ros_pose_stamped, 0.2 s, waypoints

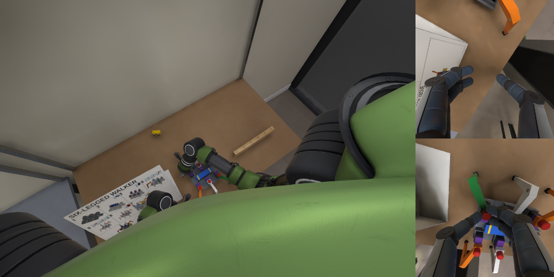R 296 21 95, 0 0 -100, 53 -85 0, 8, tips 0 -13 145, 12 11 147, -12 13 147. L 105 105 116, 0 1 -100, -81 -59 -1, 40, tips 0 29 146, 12 -28 147, -12 -28 147. Base. Camera 85 -17 1006, 36 -12 -92, -32 -95 0
right_pose: {position: {x: 0.2956, y: 0.0207, z: 0.0955}, orientation: {x: -0.962, y: -0.274, z: -0.002, w: 0.000}}
right_gripper: {position: 0.0080}
right_thumb: {thumb_x: 0.0000, thumb_y: -0.0129, thumb_z: 0.1453}
right_index: {index_x: 0.0115, index_y: 0.0113, index_z: 0.1467}
right_middle: {middle_x: -0.0115, middle_y: 0.0132, middle_z: 0.1471}
left_pose: {position: {x: 0.1053, y: 0.1048, z: 0.1158}, orientation: {x: -0.892, y: 0.453, z: 0.000, w: 0.004}}
left_gripper: {position: 0.0402}
left_thumb: {thumb_x: 0.0000, thumb_y: 0.0292, thumb_z: 0.1457}
left_index: {index_x: 0.0115, index_y: -0.0283, index_z: 0.1470}
left_middle: {middle_x: -0.0115, middle_y: -0.0278, middle_z: 0.1469}
base: {forward: 0.0000, left: 0.0000, turn_left: 0.000}

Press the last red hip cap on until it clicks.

right_pose: {position: {x: 0.2957, y: 0.0203, z: 0.0935}, orientation: {x: -0.962, y: -0.273, z: -0.002, w: 0.000}}
right_gripper: {position: 0.0000}
right_thumb: {thumb_x: 0.0000, thumb_y: -0.0109, thumb_z: 0.1453}
right_index: {index_x: 0.0115, index_y: 0.0103, index_z: 0.1467}
right_middle: {middle_x: -0.0115, middle_y: 0.0112, middle_z: 0.1471}
left_pose: {position: {x: 0.1054, y: 0.1048, z: 0.1158}, orientation: {x: -0.892, y: 0.453, z: 0.000, w: 0.004}}
left_thumb: {thumb_x: 0.0000, thumb_y: 0.0296, thumb_z: 0.1457}
left_index: {index_x: 0.0115, index_y: -0.0285, index_z: 0.1469}
left_middle: {middle_x: -0.0115, middle_y: -0.0279, middle_z: 0.1468}
base: {forward: 0.0001, left: 0.0001, turn_left: 0.000}
